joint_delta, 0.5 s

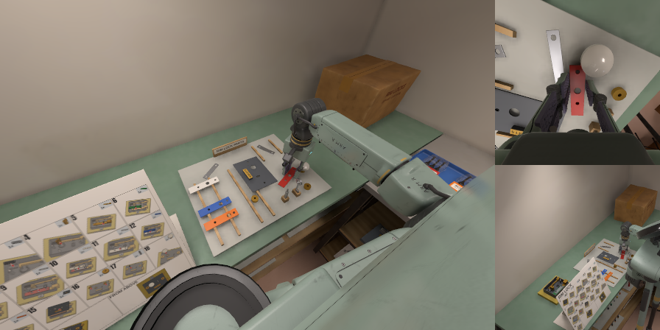R joints 107 97 -89 105 -83 89 -113, 514 -398 30, 0 0 -100, -93 -36 0, 29. Torso joints 613. Base. Head -30 48. Camera 224 -39 541, 58 -34 -74, -50 -87 0

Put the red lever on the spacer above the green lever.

R499501501501501501501491 B500500500
